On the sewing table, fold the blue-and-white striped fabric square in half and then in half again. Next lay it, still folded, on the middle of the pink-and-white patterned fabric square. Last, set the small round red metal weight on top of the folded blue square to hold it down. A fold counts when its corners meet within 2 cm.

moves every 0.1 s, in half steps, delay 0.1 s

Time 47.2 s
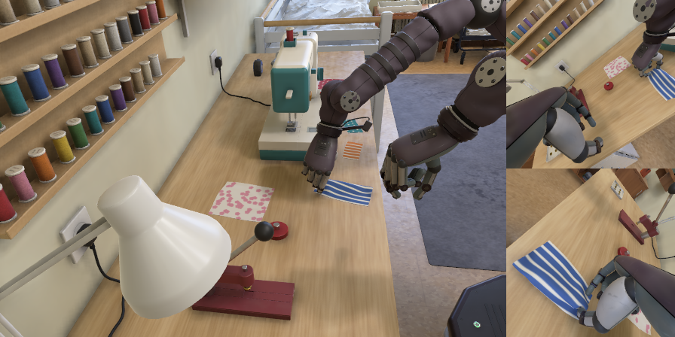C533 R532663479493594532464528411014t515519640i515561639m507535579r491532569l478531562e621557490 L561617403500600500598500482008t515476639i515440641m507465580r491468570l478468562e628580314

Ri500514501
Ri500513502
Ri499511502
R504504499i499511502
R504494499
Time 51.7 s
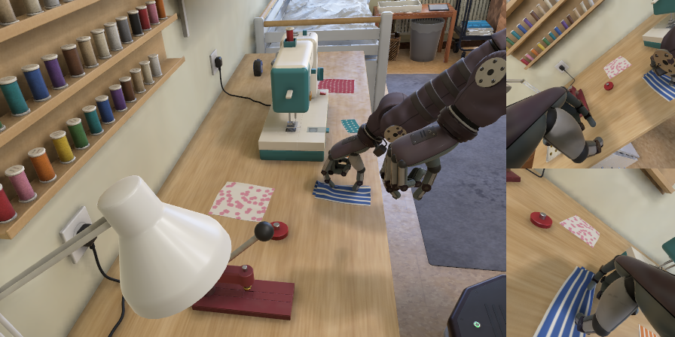C533 R546664475500600500406500535027t515512640i515573640m507535579r491532570l478531562e636552437 L561617403500600500598500482008t515476639i515440641m507465580r491468570l478468562e628580314

Rt500502500i500495499m500500499r500500499l500501499
Rt501507499i501491498m500500496r500500496l500501497
Rt501508499i501491498
Rm500500496r500500496l500501497
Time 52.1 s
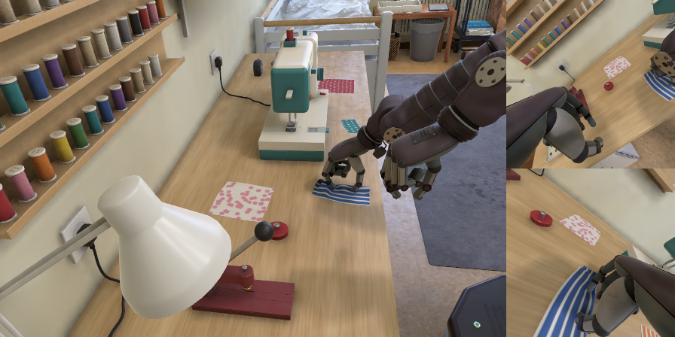C533 R546664474500600500406500535019t515516639i515564639m507535576r491532567l478532560e636553437 L561617403500600500598500482008t515476639i515440641m507465580r491468570l478468562e628580314

Rt500502500i500499501m500500496r500501496l500501497
R503504501m500500496l500501497
R503508501m500501498r500501498
Rt500500501m500500501r500500501l500500501
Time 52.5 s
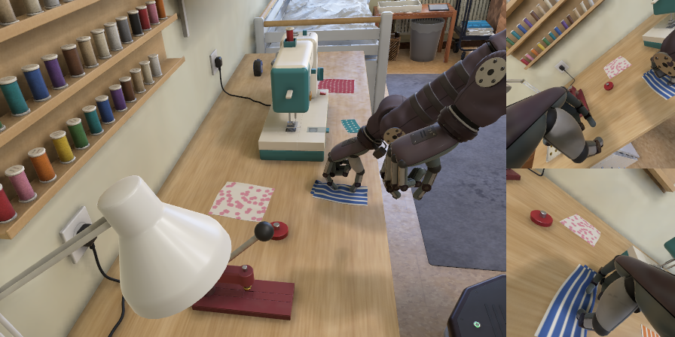C533 R546664474500600500406500535017t515517639i516563639m507536572r491533563l478533556e635553437 L561617403500600500598500482008t515476639i515440641m507465580r491468570l478468562e628580314

Rm500500503r500500502
Rm500500503r500500503l500499502
Ri500501501m500500503r500500503l500499502
Rl500499502
Rm500500502r500499502
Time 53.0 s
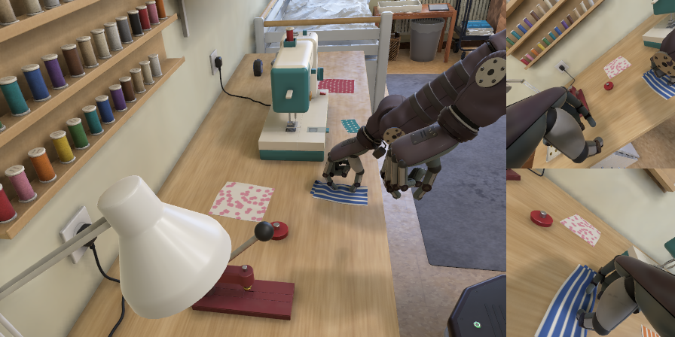C533 R546664474500600500406500535017t515517639i516563640m507535576r491533567l478532560e635553437 L561617403500600500598500482008t515476639i515440641m507465580r491468570l478468562e628580314

R504506501l500500501
R504504501m500500502l500500501
Rr500500501
Rt500501500i500499500l500500501
Rt500505499i500495499m500500499r500500499l500500499
Rt500509499i500492498m500500496r500500496l500501497
Rt501509499i501492498
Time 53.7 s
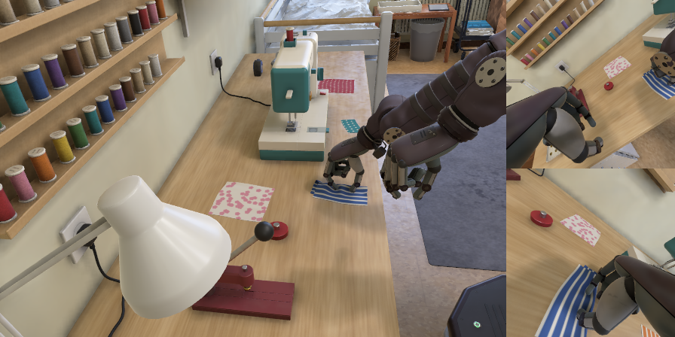C533 R546664474500600500406500535011t515521639i515558639m507535577r491532567l478532560e636553437 L561617403500600500598500482008t515476639i515440641m507465580r491468570l478468562e628580314

Rt501508499i501494498m500500496r500501496l500501497
Rt500506499i500496499m500500496r500501497l500501497
Rt500505500i500497500m500500496r500501497l500501497
Rt500504500i500497500m500500496r500501497l500501497
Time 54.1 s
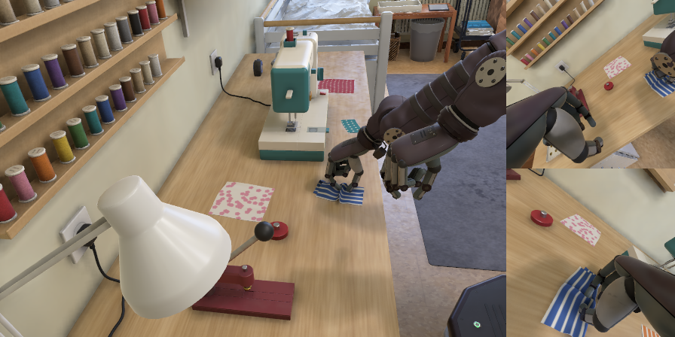C533 R546665474500600500406500535001t515528638i516552638m507535571r491533562l478534556e636553437 L561617403500600500598500482008t515476639i515440641m507465580r491468570l478468562e628580314

Rt500504500i500497500m500500496r500501497l500501497
R503500503t500505499i500496499m500501497r500501497
Rm500501498r500501498l499501498
Rt500505499i500496499m500502498r500502499
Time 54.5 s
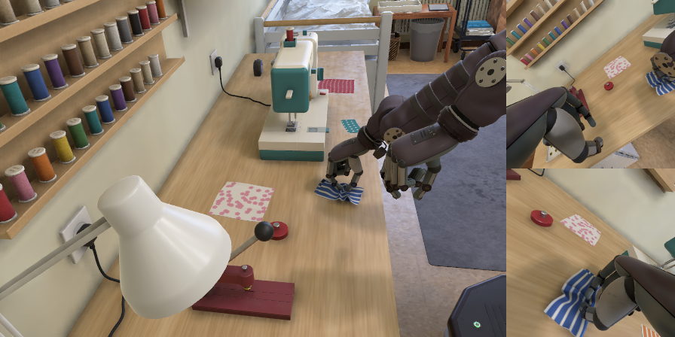C533 R546665474500600500406500535000t515531638i516549638m507536567r491535558l477535552e636553437 L561617403500600500598500482008t515476639i515440641m507465580r491468570l478468562e628580314

Rr500502499
hold
Rt500504500
Ri500497500
Ri500496499
Rt501505499i501495499
